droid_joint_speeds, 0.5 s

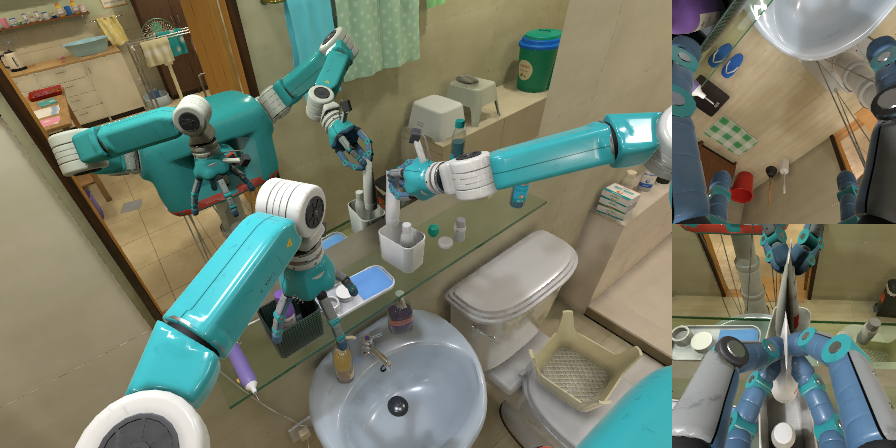R joints 121 62 -110 101 55 -46 -139, 640 -220 232, 90 4 -44, -28 -72 -64, 6, tips 0 -6 122, 10 0 122, 0 13 123, -9 0 123. L joints 113 39 -79 75 -64 98 -29, 475 89 192, 0 0 -100, 0 -100 0, 126, tips 0 73 123, 73 0 123, 0 -73 123, -73 0 123. Torso joints 605. Camera 103 229 679, 69 -37 -62, -55 -83 -12

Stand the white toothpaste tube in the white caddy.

[-0.12, -0.03, 0.00, 0.05, -0.12, 0.00, 0.12, 1.00, 0.000, 0.000, 0.000, 0.000, 0.002, 0.000, 0.000, 0.000, 0.000, 0.000, 0.002, 0.002, 0.00, 0.00, 0.00, 0.00, 0.00, 0.00, 0.00, 0.00, 0.000, 0.000, 0.000, 0.000, 0.000, 0.000, 0.000, 0.000, 0.000, 0.000, 0.000, 0.000, 0.000]
